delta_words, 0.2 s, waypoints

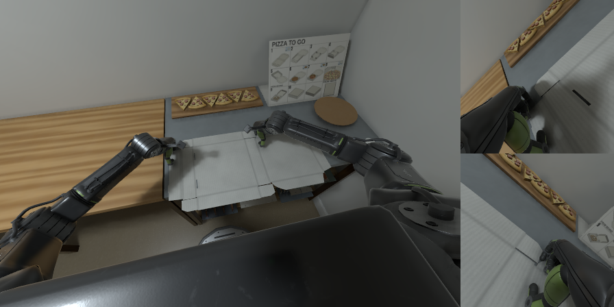R 133 611 463, 2 100 -10, -20 10 97, 30, tips 16 16 107, 16 78 107, 6 44 75, -10 40 66, -22 39 60. L -254 611 372, 1 100 -10, 7 -10 -99, 31, tips 16 -16 107, 16 -78 107, 6 -44 74, -10 -40 66, -21 -39 60. Base. Head -12 58. Camera 1431, 0 85 53, 100 0 0

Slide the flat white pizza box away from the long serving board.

R right 4 down 2 near 24 tipaway 1 close 1t500500500i500500500m500500500r500500500l501500500 L right 6 down 2 near 22 tipaway 0 close 1t500500500i500500500m501500500r500499500l500500500 B500501500
